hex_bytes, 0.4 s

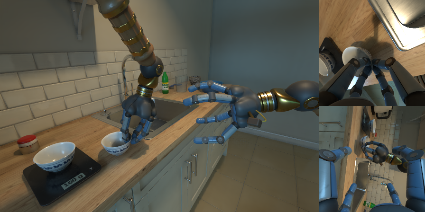R 112 194 457, -93 24 29, 3 -72 70, 160, tips 0 -90 179, 90 0 179, 0 90 179, -90 0 179. L -127 310 507, -35 93 -9, 45 26 85, 10, tips 0 14 179, 14 0 180, 1 -15 180, -15 0 179. Camera 1271, -2 34 94, 100 5 0

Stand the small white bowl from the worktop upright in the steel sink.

8008008008008008002E380080080080080080080080080080080080080D7FD7C9800800800FFF8007EB7E17DB7F97DE7FF8387E183A8047E4
